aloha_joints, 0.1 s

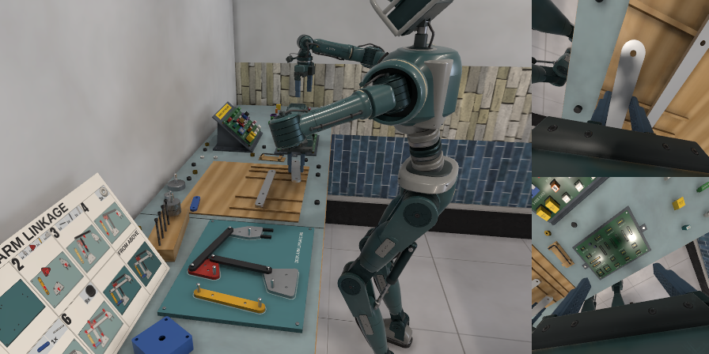R joints 88 43 -75 80 -94 103 -143, 537 -266 240, 0 0 -100, 0 -100 0, 110. L joints 70 46 -89 119 -109 84 11, 370 157 65, 1 -1 -100, 89 45 1, 32. Torso joints 430. Base. Camera -199 1373 652, 45 -79 -42, -87 -49 -1
[1.225, 0.808, -1.560, 2.078, -1.904, 1.470, 0.186, 0.29, 1.532, 0.743, -1.302, 1.398, -1.642, 1.804, -2.500, 1.00, 0.430, 0.000, 0.000, 0.000]

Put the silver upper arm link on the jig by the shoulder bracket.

[1.204, 0.990, -1.543, 2.148, -1.894, 1.446, 0.190, 0.21, 1.531, 0.743, -1.302, 1.398, -1.643, 1.804, -2.499, 1.00, 0.430, 0.000, 0.000, 0.000]
